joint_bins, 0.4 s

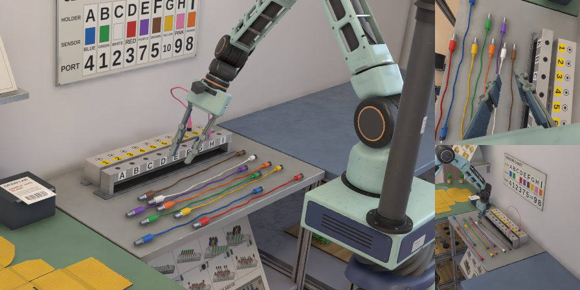R joints 11 35 8 107 35 40 31, 529 78 114, 9 43 -90, 88 38 27, 31. Torso joints 353. Base. Camera -614 1305 855, 59 -70 -39, -74 -67 9

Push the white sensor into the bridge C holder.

138 161 140 117 166 145 153 57 128 128 128 128
